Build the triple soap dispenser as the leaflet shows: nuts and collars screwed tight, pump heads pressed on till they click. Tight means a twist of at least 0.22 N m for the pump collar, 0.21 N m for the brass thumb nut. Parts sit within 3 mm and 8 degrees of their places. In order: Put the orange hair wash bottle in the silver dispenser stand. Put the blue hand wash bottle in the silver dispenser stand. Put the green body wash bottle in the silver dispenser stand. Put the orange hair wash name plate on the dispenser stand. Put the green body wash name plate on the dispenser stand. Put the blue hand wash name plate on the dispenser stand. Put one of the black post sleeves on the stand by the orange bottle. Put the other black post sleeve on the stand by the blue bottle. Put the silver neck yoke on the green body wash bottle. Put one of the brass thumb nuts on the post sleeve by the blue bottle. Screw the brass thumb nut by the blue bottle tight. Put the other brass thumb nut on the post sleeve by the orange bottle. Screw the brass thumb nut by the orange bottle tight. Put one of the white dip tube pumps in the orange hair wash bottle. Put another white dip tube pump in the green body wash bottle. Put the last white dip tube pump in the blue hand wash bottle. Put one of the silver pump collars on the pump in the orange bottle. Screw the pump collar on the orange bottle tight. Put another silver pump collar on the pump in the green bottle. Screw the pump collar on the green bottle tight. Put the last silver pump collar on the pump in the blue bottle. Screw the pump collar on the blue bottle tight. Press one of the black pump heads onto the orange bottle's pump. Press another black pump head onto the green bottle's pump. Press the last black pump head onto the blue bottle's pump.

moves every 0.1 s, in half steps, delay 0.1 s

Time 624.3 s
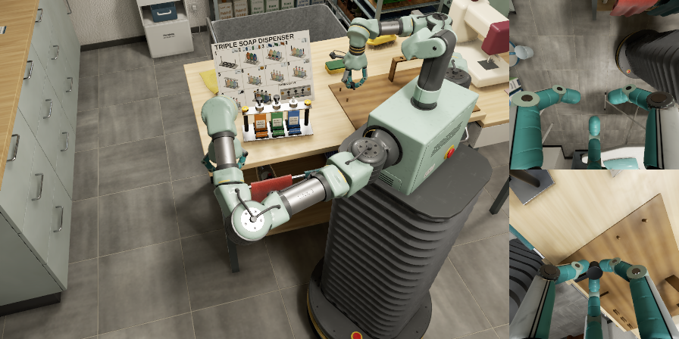C548 R582771605500600500578500563019t500483645i515509646m484509646e653713607 L470732450500600500573500569044t500530632i526485633m474485633e487706390

R365468451
R367468451500504502500
R366468449
R366468449
R366466449500502502500
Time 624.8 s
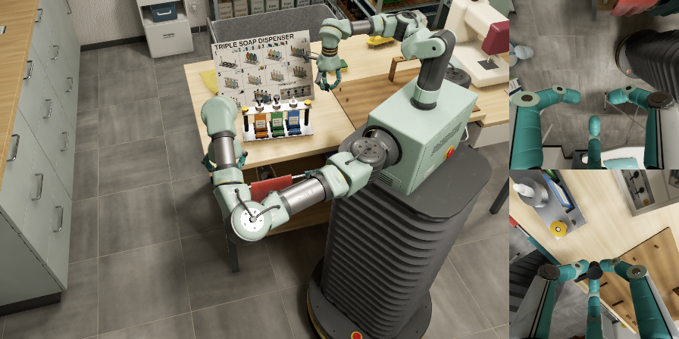C548 R555765596500600500579500561019t500483645i515509646m484509646e625710606 L470732450500600500573500569044t500530632i526485633m474485633e487706390

R367470451500504500500
R373480452
R400500462
R430518475
R464522486
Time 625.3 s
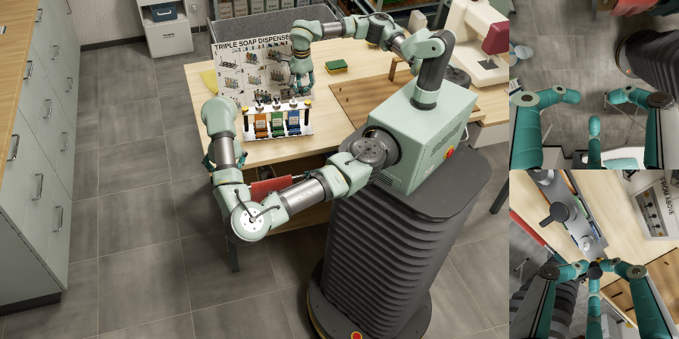C548 R529761586501600500580500560019t500483645i515509646m484509646e599706598 L470732450500600500573500569044t500530632i526485633m474485633e487706390

hold
hold
R502500500500500502500
hold
hold
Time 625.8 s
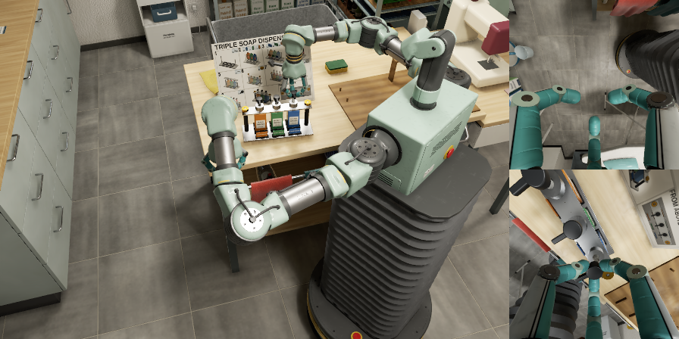C548 R525764585500600500580500560019t500483645i515509646m484509646e595708595 L470732450500600500573500569044t500530632i526485633m474485633e487706390

hold
hold
R506498501
hold
R506498501
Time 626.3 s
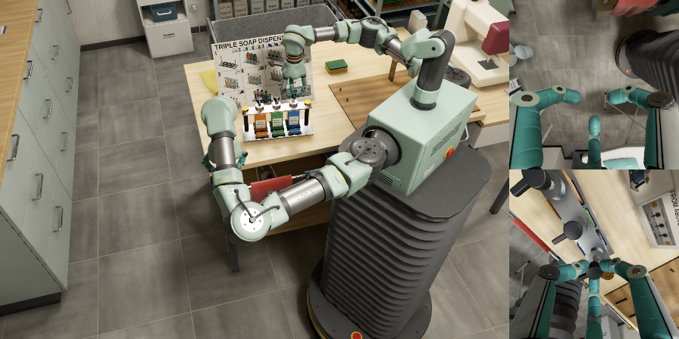C548 R525764585500600500580500560019t500483645i515509646m484509646e595708595 L470732450500600500573500569044t500530632i526485633m474485633e487706390

hold
hold
R504500503500500498500
R505504507498498496500
R505508507
R505510505
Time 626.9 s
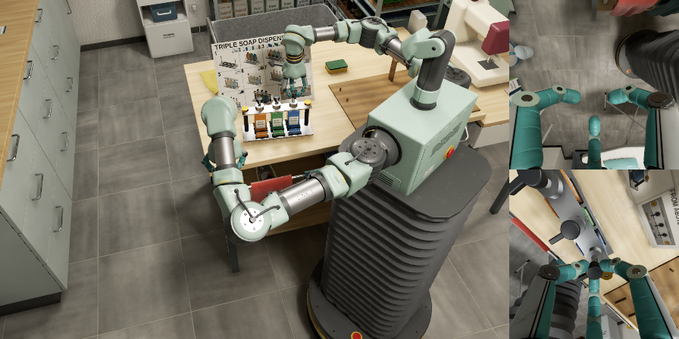C548 R525764586501600499580500560019t500483645i515509646m484509646e595708595 L470732450500600500573500569044t500530632i526485633m474485633e487706390

hold
hold
Rt500517491i477486485m525485483
hold
hold
R504492501
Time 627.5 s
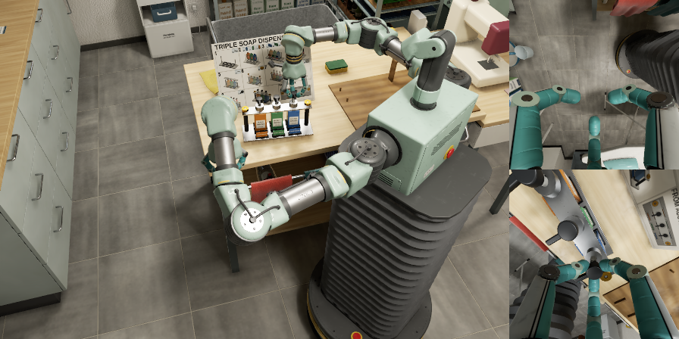C548 R525765586502600499580500560019t500483645i515508645m484509646e595709595 L470732450500600500573500569044t500530632i526485633m474485633e487706390

R504484501
hold
R504486499
hold
L504496499
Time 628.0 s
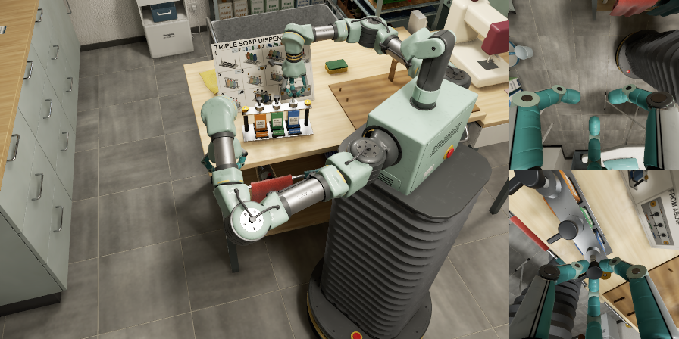C548 R525764587502600499580499560019t500483645i515508646m484509646e595707595 L470732450500600500573500569044t500530632i526485633m474485633e487706390

hold
hold
R502504498498502498500
R499510496
R499514496
R501512496
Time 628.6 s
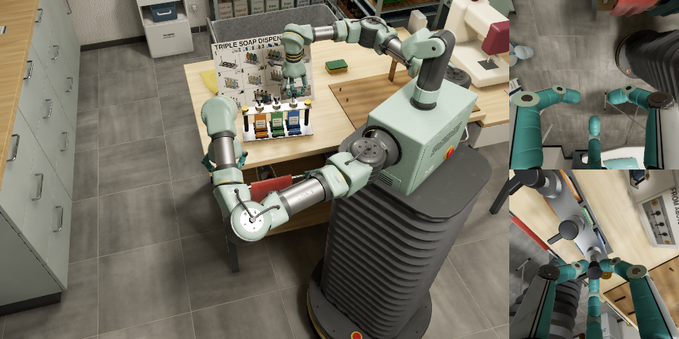C548 R525765586502600498580499560019t500483645i515508646m484509646e594708595 L470732450500600500573500569044t500530632i526485633m474485633e487706390

R504508498
hold
hold
R504500499
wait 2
R504504499
R504506499
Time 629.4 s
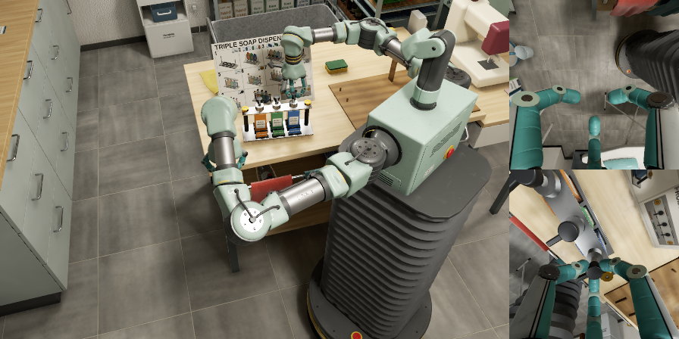C548 R525766586502600498580499560019t500483645i515508645m484509646e594709595 L470732450500600500573500569044t500530632i526485633m474485633e487706390

R502510500
R502512500
R502516498
R502516498
hold
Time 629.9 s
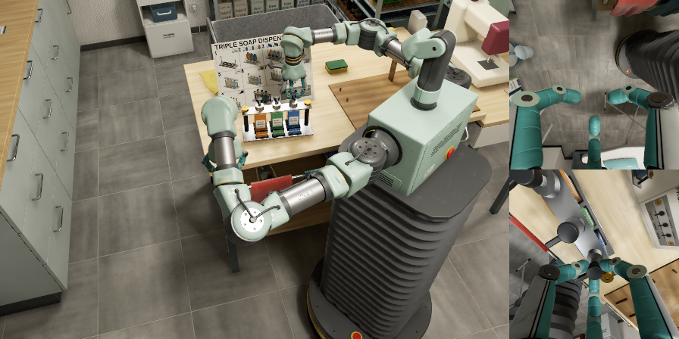C548 R525767586502600498580499560019t500483645i515508645m484509646e594709595 L470732450500600500573500569044t500530632i526485633m474485633e487706390

hold
hold
R504508498
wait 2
R504500499
R504492499t500517492i476487485
R504490499
hold
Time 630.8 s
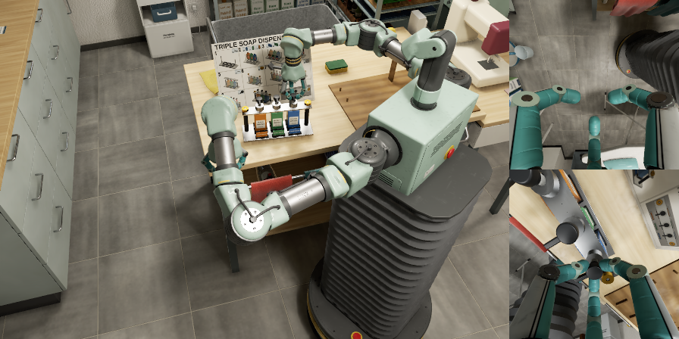C548 R525768586502600498580499560019t500483646i515508645m485509646e593710595 L470732450500600500573500569044t500530632i526485633m474485633e487706390

hold
hold
Rt500509496i487493494m513492493
Rt500500499i499500500m501500500
Rt500499500i501501500m499501500
R504492499t500497500i502501500m498501500
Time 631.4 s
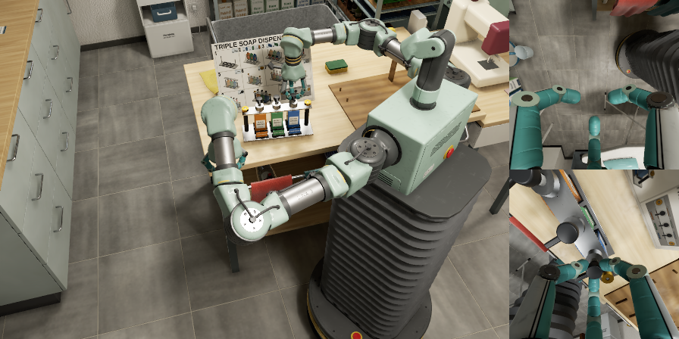C548 R525767586503600498580499560021t500482646i516508646m484509646e594709595 L470732450500600500573500569044t500530632i526485633m474485633e487706390

R504476499t500497500i502502499m497501499
R504458501t500494500i504503500m495502500
R502446502i504503500e495476495
R502442502m497502500e491474493
R503442496e493470493
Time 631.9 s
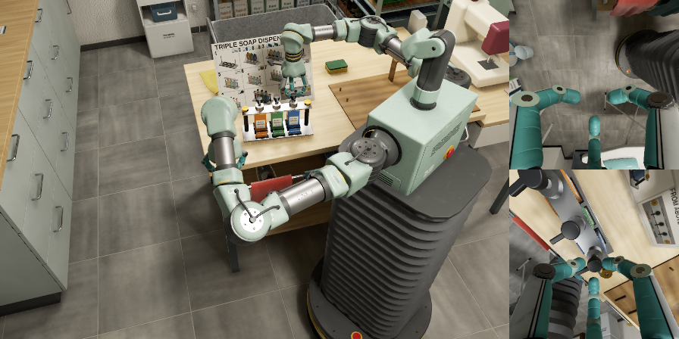C548 R525762586502600498580499560032t500476646i520511646m479511646e594706595 L470732450500600500573500569044t500530632i526485633m474485633e487706390

R506442487t500499500m499501500
R512436466
R517428445
R521422427
R521418415
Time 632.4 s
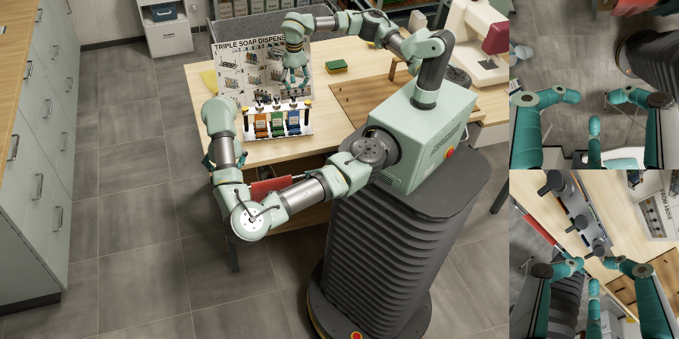C548 R525751582502600498580499560035t500474646i522512646m478513646e594699594 L470732450500600500573500569044t500530632i526485633m474485633e487706390

R523418412
R523422414
R521432429
R519444443
R516462464
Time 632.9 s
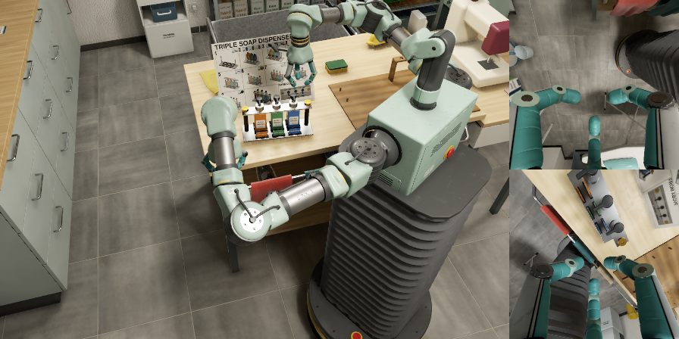C548 R529736566502600498580499560035t500474646i522512646m477513646e593690591 L470732450500600500573500569044t500530632i526485633m474485633e487706390

hold
R507492491
hold
hold
hold
